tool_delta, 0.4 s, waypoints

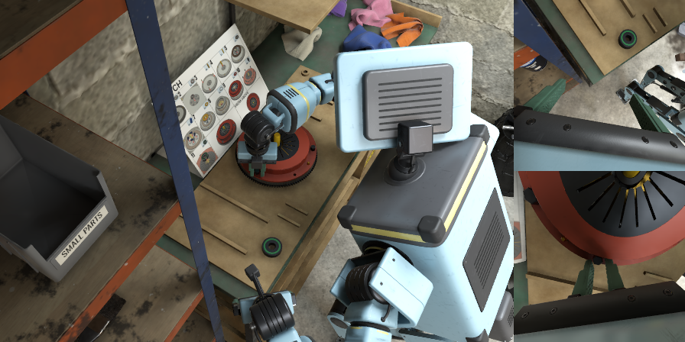R 1 1166 807, 0 100 0, 100 0 -4, 21. L 11 1083 381, -9 88 47, 98 0 19, 110. Base. Camera 1237, 0 82 57, 100 0 0

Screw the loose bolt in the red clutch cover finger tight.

R500500500500500500479 L500500500
